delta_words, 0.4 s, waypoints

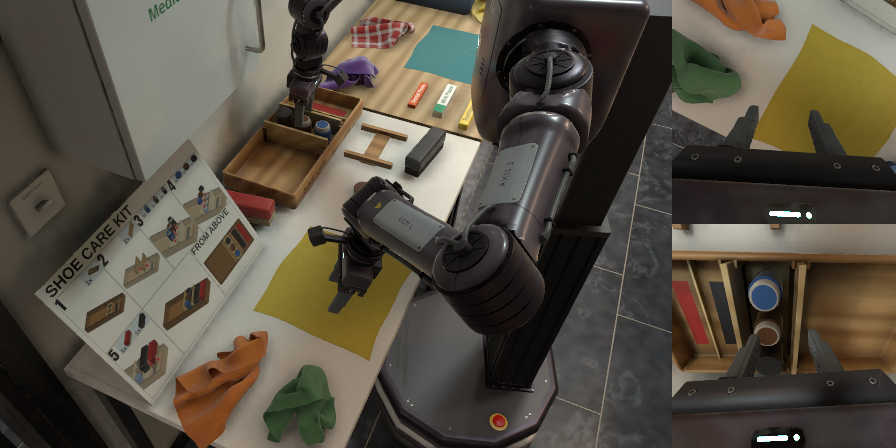R -81 913 1200, -11 99 4, -32 0 -95, 56. L 0 887 634, -34 94 0, 2 0 100, 59. Base. Camera 1781, 0 74 67, 100 0 0

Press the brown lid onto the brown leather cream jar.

R right 60 up 3 near 53 tipnear 1 ccw 6 tipright 4 open 3 L right 0 tipaway 0 B500500500
